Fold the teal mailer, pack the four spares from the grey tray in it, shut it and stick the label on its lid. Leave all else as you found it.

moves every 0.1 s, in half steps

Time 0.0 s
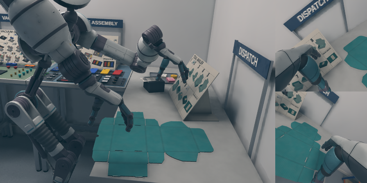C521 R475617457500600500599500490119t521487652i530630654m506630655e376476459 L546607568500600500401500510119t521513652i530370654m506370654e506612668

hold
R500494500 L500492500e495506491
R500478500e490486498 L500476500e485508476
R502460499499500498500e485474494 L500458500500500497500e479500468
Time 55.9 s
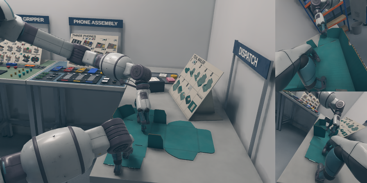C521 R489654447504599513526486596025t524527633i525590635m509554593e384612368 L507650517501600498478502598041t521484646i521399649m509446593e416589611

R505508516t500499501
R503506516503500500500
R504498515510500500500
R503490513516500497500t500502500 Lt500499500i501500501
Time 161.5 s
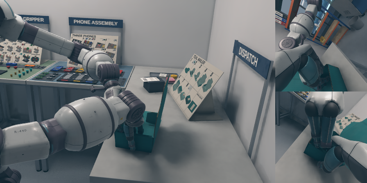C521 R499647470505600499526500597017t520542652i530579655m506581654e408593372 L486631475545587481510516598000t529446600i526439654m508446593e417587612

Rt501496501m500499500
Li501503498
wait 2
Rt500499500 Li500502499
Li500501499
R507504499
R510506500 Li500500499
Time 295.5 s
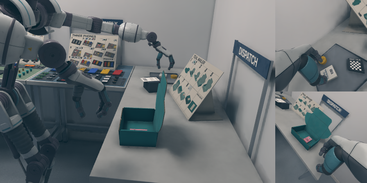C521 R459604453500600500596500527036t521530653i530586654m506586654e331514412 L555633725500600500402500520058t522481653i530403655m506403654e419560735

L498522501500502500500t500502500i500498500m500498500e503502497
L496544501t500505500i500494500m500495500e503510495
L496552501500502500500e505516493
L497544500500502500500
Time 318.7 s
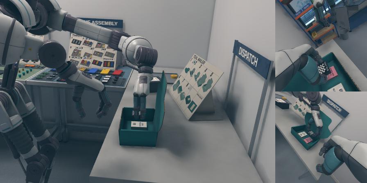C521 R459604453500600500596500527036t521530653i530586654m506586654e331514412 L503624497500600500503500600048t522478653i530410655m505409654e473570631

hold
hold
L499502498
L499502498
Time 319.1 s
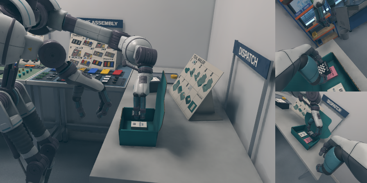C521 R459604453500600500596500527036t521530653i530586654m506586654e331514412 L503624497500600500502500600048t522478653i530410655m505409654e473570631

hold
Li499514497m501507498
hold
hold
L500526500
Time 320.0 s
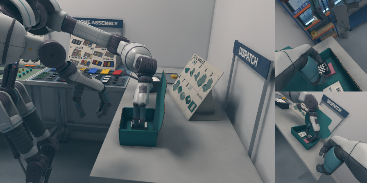C521 R459604453500600500596500527036t521530653i530586654m506586654e331514412 L504635497500600500502500600049t522478653i530410654m506409654e471576630

L503528500
L500522500
L500520500
L500514500
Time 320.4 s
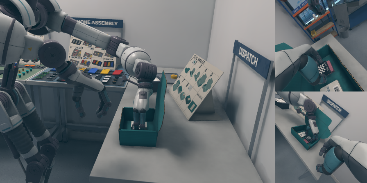C521 R459604453500600500596500527036t521530653i530586654m506586654e331514412 L504641497500600500502500600049t522478653i530410654m506409654e470579629

hold
hold
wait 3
L501498502
hold
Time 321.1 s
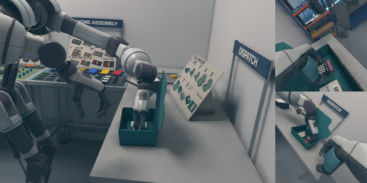C521 R459604453500600500596500527036t521530653i530586654m506586654e331514412 L504642497500600500502500600049t522478653i530410654m506409654e470579629

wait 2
Lt500488498i500507499m500504499
Lt499500500i500501500m500501500
Lt500501500i500499500m500499500
hold
Lt501500500i500499500m500499500
Li500499500m500499500
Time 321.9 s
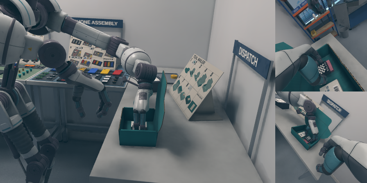C521 R459604453500600500596500527036t521530653i530586654m506586654e331514412 L504642498500600500502500600053t521481653i530408655m506408654e470579629

Lt500504500i500495500m500495500
Li500494500m500495500
Lt500501500i500496500
Lt500499500
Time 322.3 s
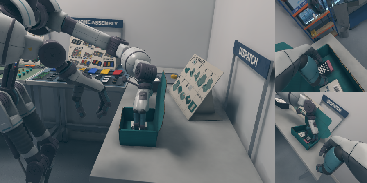C521 R459604453500600500596500527036t521530653i530586654m506586654e331514412 L504642498500600500502500600061t522484653i530402655m506403655e470579629

L500490500
L501472502
L501450502
L498432501500496500500e513462510
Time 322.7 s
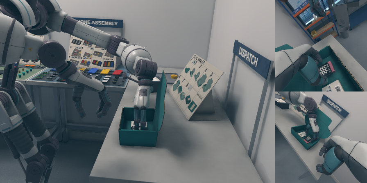C521 R459604453500600500596500527036t521530653i530586654m506586654e331514412 L504637498500600500502500600060t522482653i530402655m506402655e471577630

L494420512500490500500e516454526
L490414532500482500500e515452547
L479432556501474502500e509464575
L469464582498468501500e498482599
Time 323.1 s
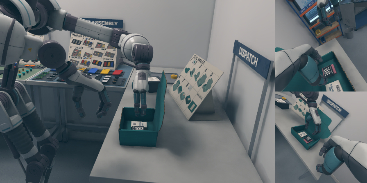C521 R459604453500600500596500527036t521530653i530586654m506586654e331514412 L502620504501600500489500599060t522482653i530402655m506402655e474567640

L461492598498464501500
L462500603501462502500
L468500593501462502500
L475500580501462502500
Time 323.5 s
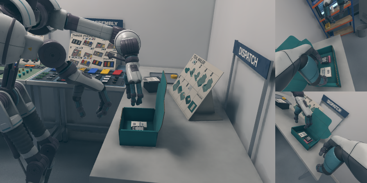C521 R459604453500600500596500527036t521530653i530586654m506586654e331514412 L494619525500600499462501593060t522482653i530402655m506402655e470568663

L483502568501462502500
L488502559501462502500e482506548
L490502554501462502500e485504538
L491500549503462500500
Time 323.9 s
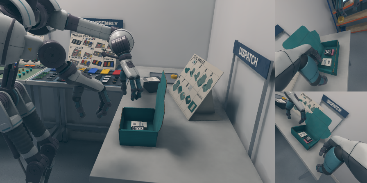C521 R459604453500600500596500527036t521530653i530586654m506586654e331514412 L491619539500600499437501578060t522482653i530402655m506402655e466570675

L491502546503462500500
L491502543503462500500
L494504543503462500500
L495502545502462499500
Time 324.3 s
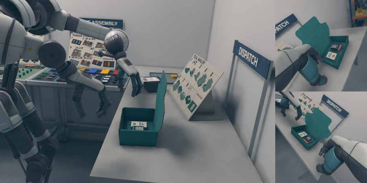C521 R459604453500600500596500527036t521530653i530586654m506586654e331514412 L490619549500600499418500557060t522482653i530402655m506402655e462573680

L497502547502462499500e490508516
L496504549501462502500e491506515
L499504550501462502500e492506512
L502504553503462500500
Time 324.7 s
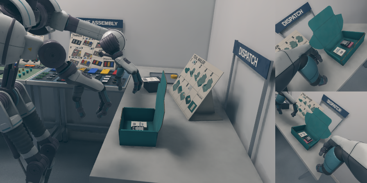C521 R459604453500600500596500527036t521530653i530586654m506586654e331514412 L489619558500600498406500535060t522482653i530402655m506402655e460575684

L511502561503462500500
L517504569503462500500
L529504580503464500500e481496536
L542504590503468500500e477488547
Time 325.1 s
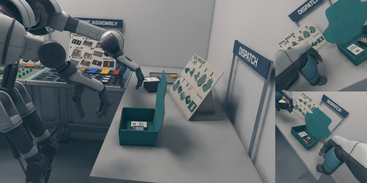C521 R459604453500600500596500527036t521530653i530586654m506586654e331514412 L492619572500600499400501507060t522482653i530402655m506402655e456576691

L550502596503470500500e472486554
L554502598501472502500e469486554
L558498600501474502500e469482554
L559496601503476500500e469482551
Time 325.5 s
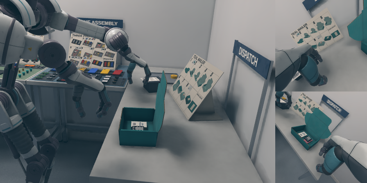C521 R459604453500600500596500527036t521530653i530586654m506586654e331514412 L503619592500600499401500485060t522482653i530402655m506402655e449573703

L558496600502476499500e468484547
L558500600502474499500e470484542
L557502598500474500500e472486536
L556502597500474500500e475488533
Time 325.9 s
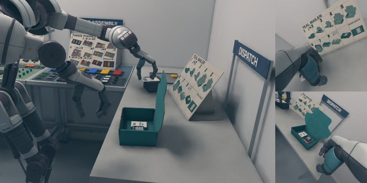C521 R459604453500600500596500527036t521530653i530586654m506586654e331514412 L517619616499600499407499464060t522482653i530402655m506402655e443570712

L557500598502476499500e477488529
L555500599502476499500e479488525
L554498598502474499500e484488521
L554500598502474499500e487490516
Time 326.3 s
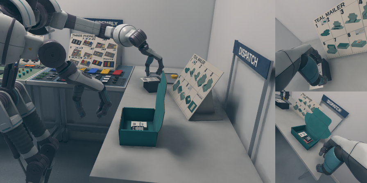C521 R459604453500600500596500527036t521530653i530586654m506586654e331514412 L529619638500600500415499448060t522482653i530402655m506402655e438567718

L554500595502476499500e490490513
L556494597502474499500e492488512
L553498596502474499500e495492507
L554498595502474499500e498494504
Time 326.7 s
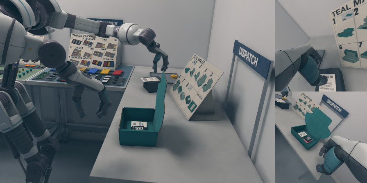C521 R459604453500600500596500527036t521530653i530586654m506586654e331514412 L541619659499600500426499432060t522482653i530402655m506402655e437565720

L556498597500476497500e503492500
L555502599502476499500e506494498
L555500599502474499500e509494492
L554504598502474499500e516498487
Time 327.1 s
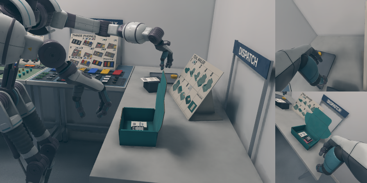C521 R459604453500600500596500527036t521530653i530586654m506586654e331514412 L553619680499600499440499420060t522482653i530402655m506402655e438563719

L555502599502476499500e517496483
L555504599502476499500e524496478
L557498598502474496500e528492472
L556500597503474497500e536494465
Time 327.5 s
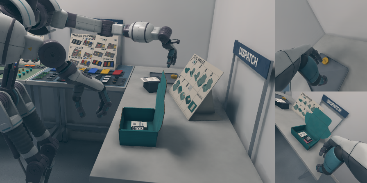C521 R459604453500600500596500527036t521530653i530586654m506586654e331514412 L564619699499600499454499411060t522482653i530402655m506402655e443562714

L553502594502474499500e540492457
L549518589502472499500e547498446
L537540568503472497500e544506441
L519572536503474497500e537522441
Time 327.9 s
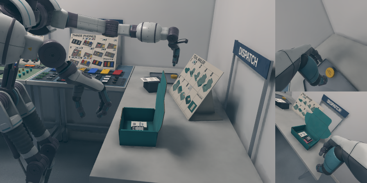C521 R459604453500600500596500527036t521530653i530586654m506586654e331514412 L575623720499600498476498403060t522482653i530402655m506402655e453562703

L508568509503480497500e523524455
L502536499
hold
hold
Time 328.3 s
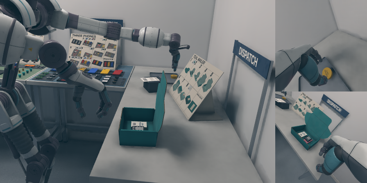C521 R459604453500600500596500527036t521530653i530586654m506586654e331514412 L576632722500600499485499401060t522482653i530402655m506402655e456565697

L499502498503500500500
hold
L502502499500500500500
hold
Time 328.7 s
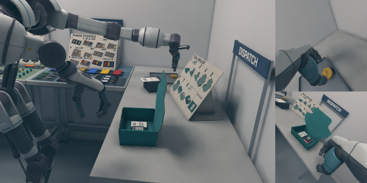C521 R459604453500600500596500527036t521530653i530586654m506586654e331514412 L576632721500600500485500401060t522482653i530402655m506402655e456565697

L500504500t500501500i500498500m500498500
L500522500t500503500i500497500m500496500
L500542500m500497500
L502550499
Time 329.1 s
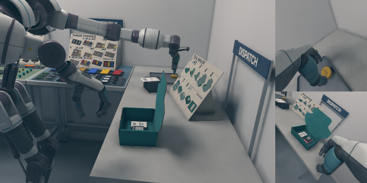C521 R459604453500600500596500527036t521530653i530586654m506586654e331514412 L576637722500600500485500401065t522484653i530400655m506399655e456567696

L502544499
L500532500
L500524500
L502520499
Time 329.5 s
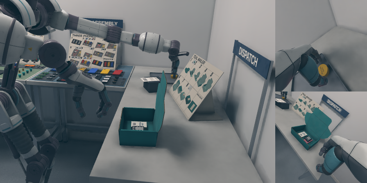C521 R459604453500600500596500527036t521530653i530586654m506586654e331514412 L576644721500600500485500401066t522485653i530399655m506399655e457570692

L500518500
L500512500
hold
hold
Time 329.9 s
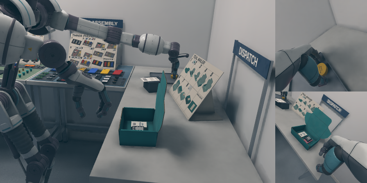C521 R459604453500600500596500527036t521530653i530586654m506586654e331514412 L576647721500600500485500401066t522485653i530399655m506399655e458571691

hold
Lt500496500i500503500m500504500
Lt500494500i500505500m500505500
Li500505500m500505500
Lt500496500i500505500m500505500
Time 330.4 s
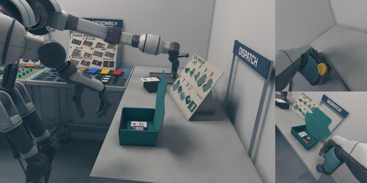C521 R459604453500600500596500527036t521530653i530586654m506586654e331514412 L576647721500600500485500401056t522480653i530404655m506404655e457571691

Lt500496500i500505500m500505500
Li500505500m500505500
Lt500496500i500505500m500505500
Lt499500500i500505500m500505500
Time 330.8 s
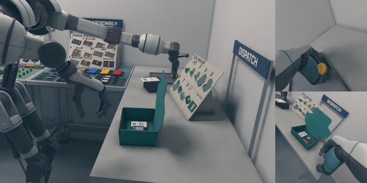C521 R459604453500600500596500527036t521530653i530586654m506586654e331514412 L576647721500600500485500401047t522477654i530409655m506410655e457571691

Lt500499500i500501500m500501500
Lt501490498i500505499m500501499
Lt501481497i500509498m500503499
Lt502477495i500513497m500506498
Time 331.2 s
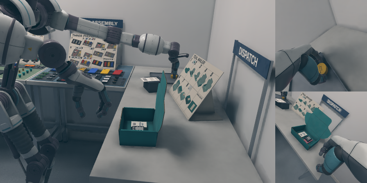C521 R459604453500600500596500527036t521530653i530586654m506586654e331514412 L576647721500600500485500401045t521476653i530411655m506410654e457571691

L500490500t502479496m500507498
L500472500t502479496i499515497m500509498
L500442500500504500500
L498414501500510500500m501508498e483462545
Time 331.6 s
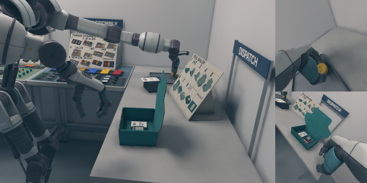C521 R459604453500600500596500527036t521530653i530586654m506586654e331514412 L576643721500600500484500401043t521475653i530411655m505411654e456569694

L495398494500516500500e476456556
L488396479498520501500e470462558
L475422453498524501500e463478559
L461456426498526501500e456492557
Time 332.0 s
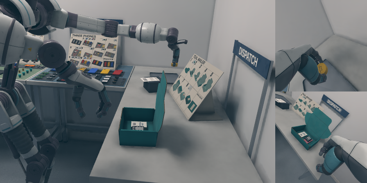C521 R459604453500600500596500527036t521530653i530586654m506586654e331514412 L573620717501600501470501405044t521475653i530411655m506411655e450561707

L450486407498526501500e457504548
L446500402498524501500e462508539
L447504404497524503500e468508531
L449502405497524503500e475506526
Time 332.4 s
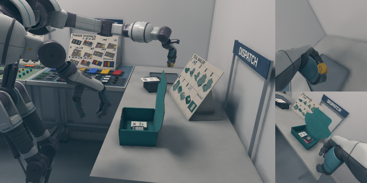C521 R459604453500600500596500527036t521530653i530586654m506586654e331514412 L562618697501600501453501412044t521475653i530411655m506411655e441562716

L449504405497526503500e478506520
L447504404498526504500e481506515
L444502403500524503500e486506511
L443506402498524501500e488508507
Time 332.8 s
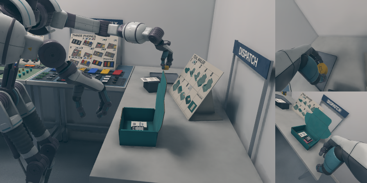C521 R459604453500600500596500527036t521530653i530586654m506586654e331514412 L551619677501600501437501422044t521475653i530411655m506411655e437564720

L443504402497526503500e491508505
L444502403497526503500e496506501
L443506402500524503500e500510497
L446502402498524501500e505508493
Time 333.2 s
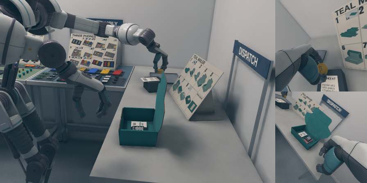C521 R459604453500600500596500527036t521530653i530586654m506586654e331514412 L538619656501600501424501435044t521475653i530411655m506411655e436565721

L446502399498526501500e510508490
L442502397500526503500e513510484
L444500396500524503500e516512479
L448500398498524501500e521512475
